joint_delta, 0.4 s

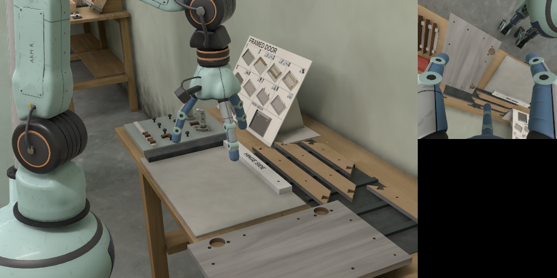R joints 40 -7 112 6 68 -131, 273 -212 291, 0 0 -100, 0 100 0, 142, tips 0 -82 147, 71 41 147, -71 41 147. Torso joints 255. Base. Camera -40 -1064 699, 30 86 -41, 94 -35 -5

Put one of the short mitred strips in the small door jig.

R500499501500500500500 B551443516
